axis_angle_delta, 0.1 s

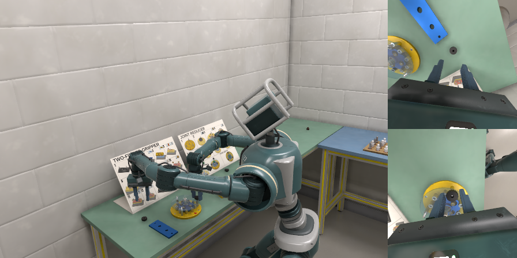R 388 -1 66, 0 -1 -100, -95 31 0, 34. L 590 177 120, 0 0 -100, 92 39 0, 42. Base. Camera -203 1196 861, 42 -85 -31, -91 -42 -6

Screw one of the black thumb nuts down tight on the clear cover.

right position: 0.0 0.0 0.0; rotation: 0.00 0.00 -1.00 2.5; gripper: 0.0
base: 0.0 0.0 0.0
